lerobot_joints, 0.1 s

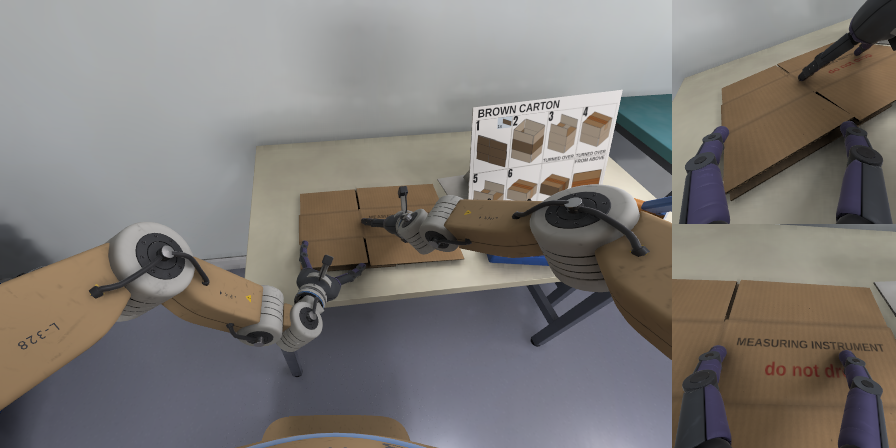R joints 71 4 -127 48 -17 -27 -137, 624 -154 25, 73 5 -68, 8 -100 2, 126, tips 0 -76 146, 0 74 147. L joints 65 -8 -147 67 16 -64 -154, 500 7 31, 88 -25 -39, -33 -93 -16, 126, tips 0 75 147, 0 -74 147. Torso joints 552. Base. Head 0 50. Camera 96 -1 637, 64 0 -77, 0 -100 0
{"right_j1.pos": 71.5, "right_j2.pos": 4.3, "right_j3.pos": -127.0, "right_j4.pos": 47.9, "right_j5.pos": -16.5, "right_j6.pos": -26.6, "right_j7.pos": -137.1, "right_grip.pos": 100, "right_thumb_x.pos": 0.0, "right_thumb_y.pos": -75.6, "right_thumb_z.pos": 146.0, "right_index_x.pos": 0.0, "right_index_y.pos": 73.9, "right_index_z.pos": 146.6, "left_j1.pos": 65.0, "left_j2.pos": -7.6, "left_j3.pos": -146.8, "left_j4.pos": 67.0, "left_j5.pos": 15.5, "left_j6.pos": -63.8, "left_j7.pos": -154.1, "left_grip.pos": 100, "left_thumb_x.pos": 0.0, "left_thumb_y.pos": 74.6, "left_thumb_z.pos": 146.5, "left_index_x.pos": 0.0, "left_index_y.pos": -73.8, "left_index_z.pos": 146.5, "t1.pos": 552.0, "forward.pos": 0.0, "left.pos": 0.0, "turn_left.pos": 0.0, "pan.pos": -0.1, "tilt.pos": 49.9}

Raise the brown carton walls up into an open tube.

{"right_j1.pos": 71.1, "right_j2.pos": 3.4, "right_j3.pos": -127.2, "right_j4.pos": 46.4, "right_j5.pos": -17.5, "right_j6.pos": -26.2, "right_j7.pos": -137.5, "right_grip.pos": 100, "right_thumb_x.pos": 0.0, "right_thumb_y.pos": -75.8, "right_thumb_z.pos": 146.4, "right_index_x.pos": 0.0, "right_index_y.pos": 73.7, "right_index_z.pos": 146.7, "left_j1.pos": 64.7, "left_j2.pos": -7.6, "left_j3.pos": -146.3, "left_j4.pos": 66.5, "left_j5.pos": 15.2, "left_j6.pos": -63.8, "left_j7.pos": -154.0, "left_grip.pos": 100, "left_thumb_x.pos": 0.0, "left_thumb_y.pos": 71.7, "left_thumb_z.pos": 147.8, "left_index_x.pos": 0.0, "left_index_y.pos": -74.1, "left_index_z.pos": 146.1, "t1.pos": 551.9, "forward.pos": -0.1, "left.pos": 0.1, "turn_left.pos": 0.0, "pan.pos": -0.1, "tilt.pos": 49.9}
